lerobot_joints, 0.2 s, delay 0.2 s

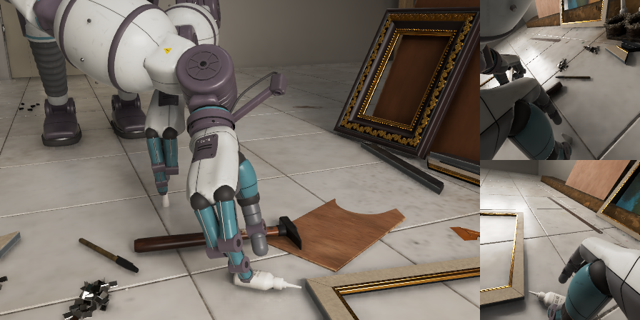R joints 80 -4 -57 45 -19 -53 114, 906 115 45, 26 28 -93, 76 -65 1, 25, tips 22 26 153, 22 90 154, 9 55 93. L joints 35 12 -22 101 1 -49 11, 609 70 52, -1 -3 -100, -97 25 0, 20, tips 21 -30 153, 22 -86 154, 8 -54 93. Torso joints 5. Camera 1368 -80 331, -89 35 -31, 37 93 -1
{"right_j1.pos": 80.2, "right_j2.pos": -3.8, "right_j3.pos": -56.9, "right_j4.pos": 45.3, "right_j5.pos": -19.2, "right_j6.pos": -53.5, "right_j7.pos": 114.2, "right_grip.pos": 21, "right_thumb_x.pos": 21.6, "right_thumb_y.pos": 26.2, "right_thumb_z.pos": 152.6, "right_index_x.pos": 22.1, "right_index_y.pos": 89.6, "right_index_z.pos": 154.3, "right_middle_x.pos": 8.6, "right_middle_y.pos": 54.7, "right_middle_z.pos": 92.5, "left_j1.pos": 35.1, "left_j2.pos": 11.7, "left_j3.pos": -21.8, "left_j4.pos": 101.1, "left_j5.pos": 1.0, "left_j6.pos": -48.7, "left_j7.pos": 11.5, "left_grip.pos": 17, "left_thumb_x.pos": 21.4, "left_thumb_y.pos": -29.6, "left_thumb_z.pos": 153.0, "left_index_x.pos": 22.4, "left_index_y.pos": -86.4, "left_index_z.pos": 154.4, "left_middle_x.pos": 8.4, "left_middle_y.pos": -54.4, "left_middle_z.pos": 92.7, "t1.pos": 5.4}

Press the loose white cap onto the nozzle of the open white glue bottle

{"right_j1.pos": 81.9, "right_j2.pos": -3.9, "right_j3.pos": -61.6, "right_j4.pos": 42.9, "right_j5.pos": -16.6, "right_j6.pos": -52.7, "right_j7.pos": 117.5, "right_grip.pos": 18, "right_thumb_x.pos": 20.7, "right_thumb_y.pos": 26.6, "right_thumb_z.pos": 153.4, "right_index_x.pos": 21.7, "right_index_y.pos": 89.7, "right_index_z.pos": 155.1, "right_middle_x.pos": 8.6, "right_middle_y.pos": 54.4, "right_middle_z.pos": 92.5, "left_j1.pos": 35.0, "left_j2.pos": 11.7, "left_j3.pos": -21.8, "left_j4.pos": 99.9, "left_j5.pos": 0.9, "left_j6.pos": -47.4, "left_j7.pos": 11.5, "left_grip.pos": 7, "left_thumb_x.pos": 21.5, "left_thumb_y.pos": -40.4, "left_thumb_z.pos": 151.0, "left_index_x.pos": 23.6, "left_index_y.pos": -76.2, "left_index_z.pos": 152.5, "left_middle_x.pos": 8.4, "left_middle_y.pos": -54.4, "left_middle_z.pos": 90.7, "t1.pos": 5.2}
